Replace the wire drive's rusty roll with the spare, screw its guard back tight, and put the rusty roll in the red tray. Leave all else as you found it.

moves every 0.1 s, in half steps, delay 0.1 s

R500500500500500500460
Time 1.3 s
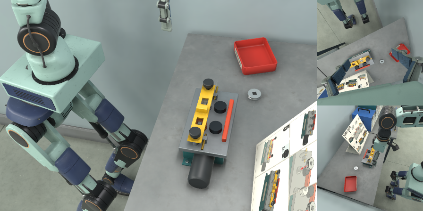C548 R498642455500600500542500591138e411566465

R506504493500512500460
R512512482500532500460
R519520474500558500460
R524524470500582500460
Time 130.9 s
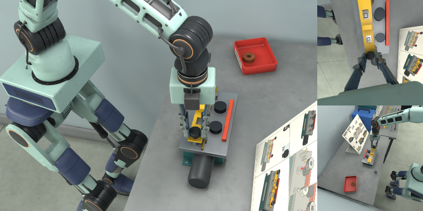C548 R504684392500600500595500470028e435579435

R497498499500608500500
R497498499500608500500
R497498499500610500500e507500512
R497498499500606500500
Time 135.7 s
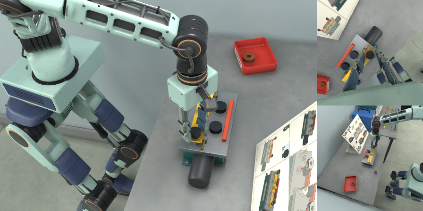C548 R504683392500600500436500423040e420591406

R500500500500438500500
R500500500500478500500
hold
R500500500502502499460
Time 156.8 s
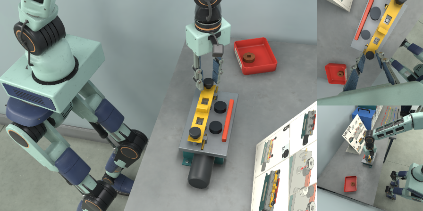C548 R516683435500600500422500438041e436577442

R500500500500402500500
R500500500500426500500
R500500500500442500500
R500502500500446500500
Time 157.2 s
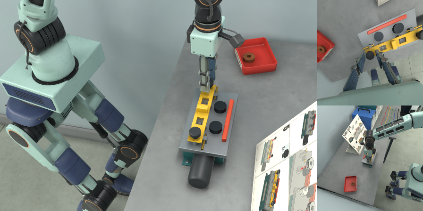C548 R515683435500600500472500404041e435578438

R500500500500458500500e496510471
R501500502500480500500
hold
R501500502
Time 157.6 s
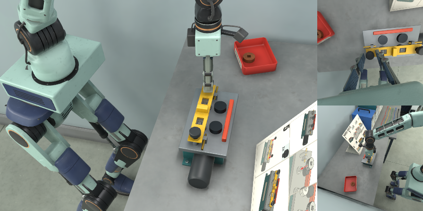C548 R516683435500600500491500400041e434579434

R500500500500500500460
hold
hold
hold
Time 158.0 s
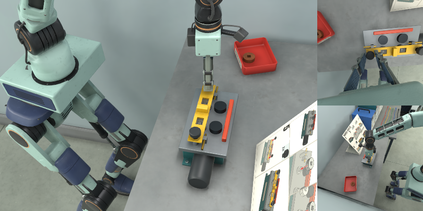C548 R516683434500600500491500400029e434579434

hold
hold
hold
hold
R500500500500546500500
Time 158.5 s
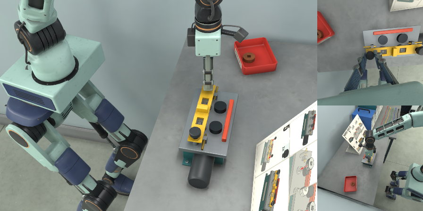C548 R516683434500600500491500400028e434579434

R500500500500592500500
R500500500500606500500
R500500500502606499500
R500500500500604500500
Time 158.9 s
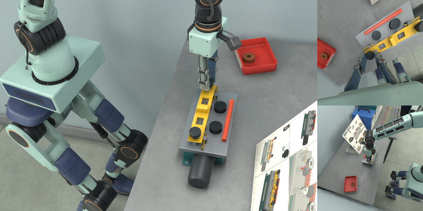C548 R516683434500600500433500426028e435578439

R500500500500608500500
R500500500502608499500
R500500500500608500500
R500500500500606500500
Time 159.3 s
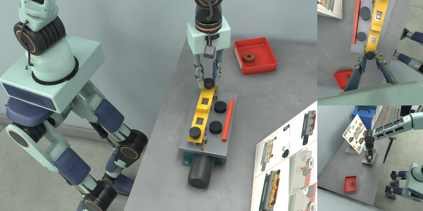C548 R516683434500600500400500499028e436577444

R500500500499606498500
R500500500499608498500
R500500500499608498500
R500500500500606500500
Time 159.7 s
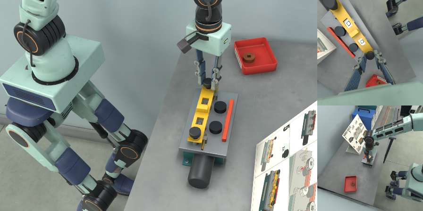C548 R516683434500600500431500572028e437576448

R500500500500606500500
R500500500499606498500
R500500500500606500500
R500500500500606500500
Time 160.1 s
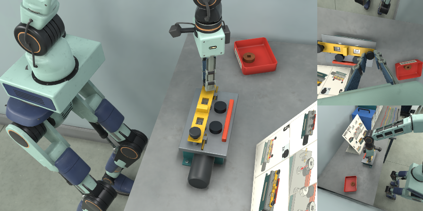C548 R516683434500600500505500600028e438576452

R500500500498608501500
R500500500500608500500
R500500500500606500500
R500500500498608501500
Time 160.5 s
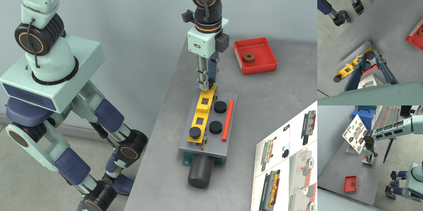C548 R516683435500600500576500565028e439576456

R500498500500608500500
R500498500500606500500
R500498500500608500500
R500498500500606500500
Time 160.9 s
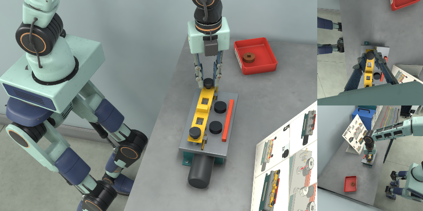C548 R516684435500600500599500487028e440576459

R500498500500606500500
R500498500500606500500
R500498500500608500500
R500498500500606500500
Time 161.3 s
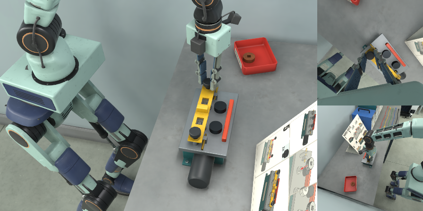C548 R516684435500600500559500419028e441576463

R500498500500606500500
R500498500500586500500
R500498500500562500500
R500498500500552500500
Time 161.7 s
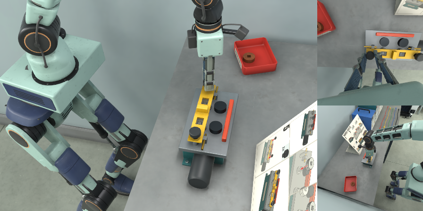C548 R516684435500600500493500400028e442577467

R498498501500548500500e507504521
R500498500500532500500e509504525
R500498500500514500500
hold
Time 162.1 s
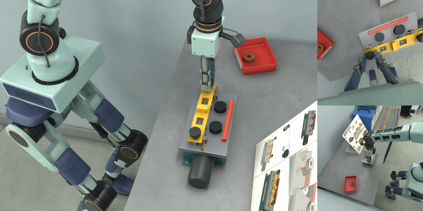C548 R516684435500600500464500407028e444578470

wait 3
R500496500
hold
hold
R500496500500500500514
R500496500500500500512
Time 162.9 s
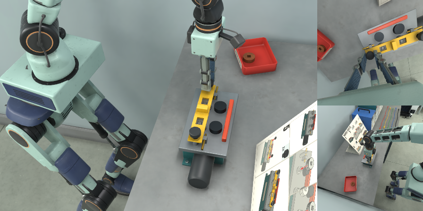C548 R516684435500600500464500407029e444578470

hold
hold
R498502501500482500500
R498502501500440500500
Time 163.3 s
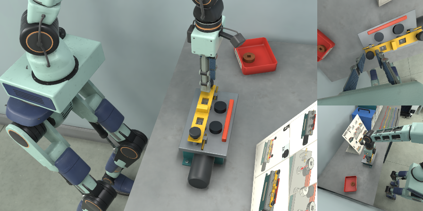C548 R516683435500600500469500405040e444577470

R499500498500408500500
R499500498500394500500
R500500500500394500500
R500500500500394500500
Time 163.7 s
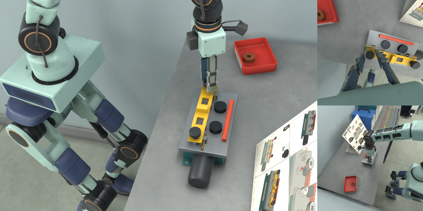C548 R515683435500600500542500409040e442576466

R500500500500392500500
R500500500500394500500
R500500500500392500500
R500500500500392500500
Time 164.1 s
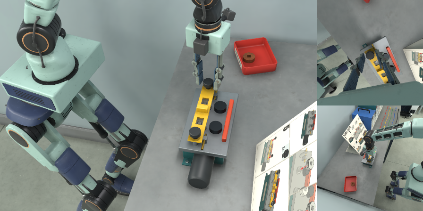C548 R515683435500600500595500470040e441576461

R500500500498392501500
R500500500498394501500
R500500500501396502500
R500500500501392502500
